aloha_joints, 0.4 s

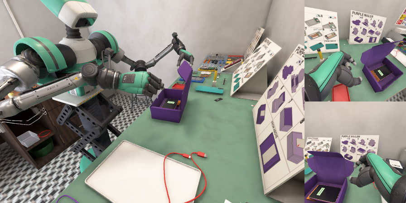R joints 48 72 -41 131 36 -39 88, 531 -141 190, 39 62 -68, 91 -17 37, 18, tips 15 24 125, 15 70 125, 6 44 74, -10 40 66, -21 39 59. L joints 42 33 3 90 76 -87 18, 567 242 157, -13 -72 -68, -98 17 1, 27, tips 15 -18 125, 15 -76 126, 6 -43 75, -10 -40 66, -22 -38 60. Torso joints 230. Base. Camera 696 -570 395, -35 80 -49, 93 36 -8
[0.734, 0.574, 0.047, 1.570, 1.323, -1.520, 0.307, 0.28, 0.015, -0.018, 0.125, 0.015, -0.076, 0.126, 0.006, -0.043, 0.075, -0.010, -0.040, 0.066, -0.022, -0.038, 0.060, 0.829, 1.252, -0.709, 2.282, 0.621, -0.673, 1.538, 0.19, 0.015, 0.024, 0.125, 0.015, 0.070, 0.125, 0.006, 0.044, 0.074, -0.010, 0.040, 0.066, -0.021, 0.039, 0.059, 0.230, 0.000, 0.000, 0.000]

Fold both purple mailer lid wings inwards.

[0.814, 0.497, 0.012, 1.400, 1.344, -1.491, 0.313, 0.20, 0.015, -0.023, 0.124, 0.015, -0.068, 0.125, 0.006, -0.043, 0.075, -0.010, -0.040, 0.066, -0.022, -0.038, 0.060, 0.965, 1.093, -0.771, 1.831, 1.582, -0.652, 0.752, 0.19, 0.015, 0.024, 0.125, 0.015, 0.070, 0.125, 0.006, 0.044, 0.074, -0.010, 0.040, 0.065, -0.021, 0.039, 0.059, 0.229, 0.000, 0.000, 0.000]
